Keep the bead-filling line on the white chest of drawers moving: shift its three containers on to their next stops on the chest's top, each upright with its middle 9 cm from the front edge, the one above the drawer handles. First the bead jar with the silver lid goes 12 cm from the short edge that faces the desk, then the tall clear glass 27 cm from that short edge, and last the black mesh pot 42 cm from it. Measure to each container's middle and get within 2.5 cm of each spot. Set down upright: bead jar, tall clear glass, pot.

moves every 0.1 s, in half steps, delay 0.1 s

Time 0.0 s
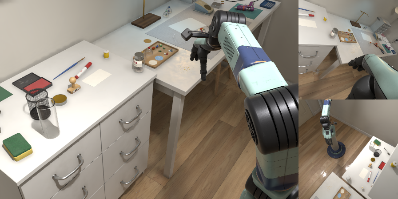C539 R550641466500600499485501599096t515488623i521606624m504606625r487607622l472604602e560584344

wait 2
Ri501500500r500489501l500498501
Ri502500500m501500500r500458494l502476507
Ri502500500m502500500r502437467l506446496
Rr503450448l507439468
Rl505462455
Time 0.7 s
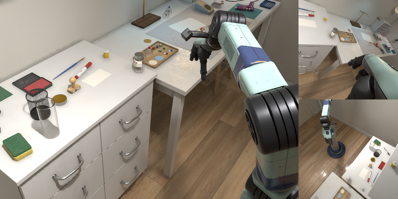C539 R550641466500600499485501599096t515488623i523605624m505606625r488562613l474576609e560584344

Rl501489465
Rl500500486
Rr500501495l501500495
R500500502l501501497
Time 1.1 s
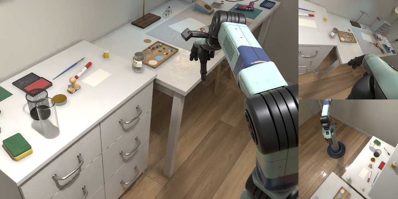C539 R550641466500600499485501599096t515488623i523606624m506606625r490539571l478538563e560584344

R501500504r500500498l501500498
R500502512500502502500r500500499l500501499
R497502519501504504500
R495504529501506508500
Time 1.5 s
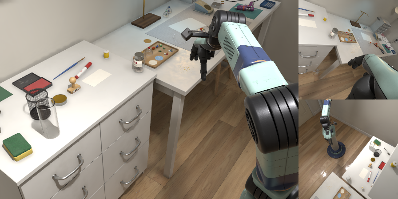C539 R550641467500600499485501599096t515488623i523606624m506606625r490540567l479538560e561584344

R493504540502508510500
R491506552504510511500
R488508563505514515500
R486514573505516517500e507486564
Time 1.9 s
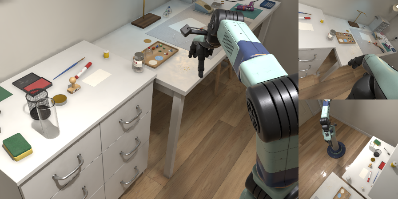C539 R548642473495600499489500599096t515488623i523606624m506606625r490540566l479539560e562582350

R481520582506518521500
R479528591506520521500
R476536597506522525500
R471540604508522525500
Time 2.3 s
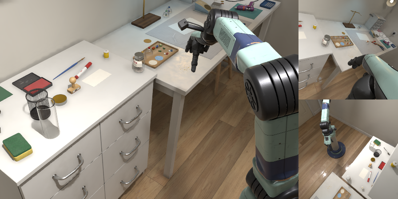C539 R545645486484599503499497600096t515488623i523606624m506606625r490540566l479539560e563580361

R466544611509524529500
R460550614509526529500
R459556618507528531500
R459562616507528531500
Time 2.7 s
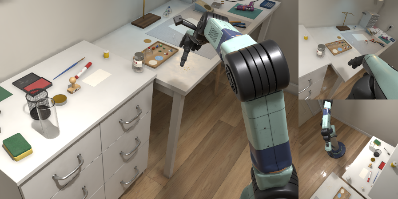C539 R540651503471595510513494599096t515488623i523606624m506606625r490540566l479539560e556582377

R458568615507528531500
R456572609509528531500
R453576605509528531500
R452574597509526529500
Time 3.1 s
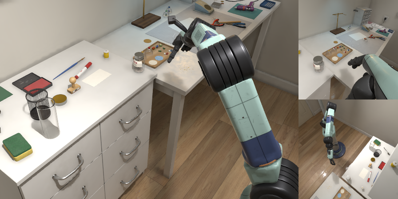C539 R532661523457588519529494596096t515488623i523606624m506606625r490540566l479539560e546591393

R453574591507526529500e448574578
R453570583507524527500e442580567
R454568575506522525500e436588555
R454562565508520521500
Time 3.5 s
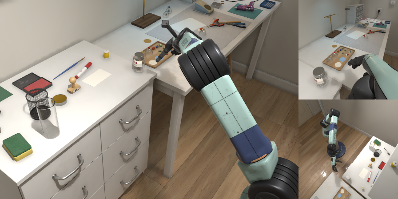C539 R525672539447579529543496590096t515488623i523606624m506606625r490540566l479539560e538602407

R456556554505518519500
R459550545505516517500
R464542537505514515500
R470536529504510513500e475548518
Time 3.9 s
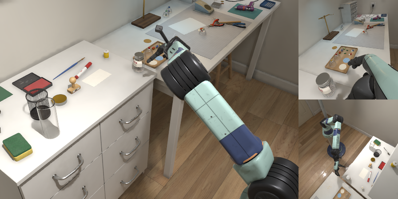C539 R518681549441572537553499585096t515488623i523606624m506606625r490540566l479539560e530614414

R477528522504508510500
R484522515503506508500
R488514510e480530501
hold
